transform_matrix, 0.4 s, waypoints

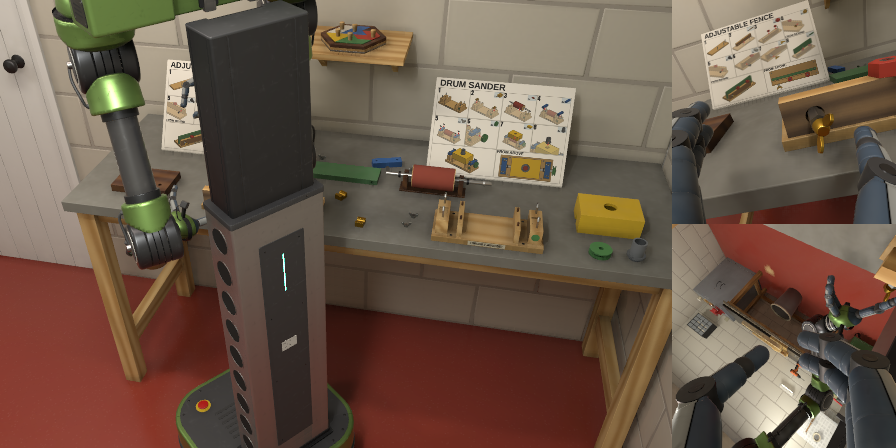R 398 -95 285, -14 84 -52, -59 -49 -63, 26, tips 0 -22 146, 12 21 147, -12 21 147. L 282 -17 58, 63 -77 -1, -73 -59 -34, 126, tips 0 76 146, 12 -74 147, -12 -74 146. Base. Camera -1166 622 1102, 63 -50 -59, -62 -78 -1
right matrix: 0.792 -0.593 -0.142 0.398 -0.220 -0.495 0.841 -0.095 -0.569 -0.635 -0.523 0.285; gripper: 0.026; thumb: 0.000 -0.022 0.146; index: 0.012 0.021 0.147; middle: -0.012 0.021 0.147
left matrix: -0.261 -0.728 0.634 0.282 -0.221 -0.595 -0.773 -0.017 0.940 -0.342 -0.006 0.058; gripper: 0.126; thumb: 0.000 0.076 0.146; index: 0.012 -0.074 0.147; middle: -0.012 -0.074 0.146
base: 0.000 0.000 0.000

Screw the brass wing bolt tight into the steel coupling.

right matrix: 0.792 -0.594 -0.142 0.398 -0.220 -0.494 0.841 -0.095 -0.570 -0.635 -0.522 0.285; thumb: 0.000 -0.023 0.146
left matrix: -0.263 -0.731 0.629 0.295 -0.212 -0.592 -0.777 -0.007 0.941 -0.338 0.001 0.061
